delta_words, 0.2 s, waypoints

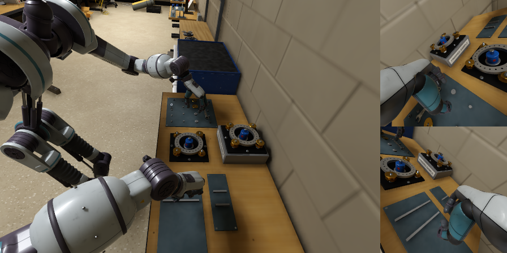R 42 651 344, -1 100 1, 89 1 46, 10, tips 24 37 133, 26 79 135, 8 54 93. L 80 650 902, 0 100 0, -93 0 37, 56, tips 21 -19 153, 34 -96 154, 9 -97 155. Base. Camera 1554, 6 66 75, 100 -8 0

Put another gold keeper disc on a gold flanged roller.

R right 0 tipaway 0 open 1t500500500i500500500m500500500 L right 7 down 9 away 65 ccw 5 close 1t500500500i500501500m500500500 B500500500
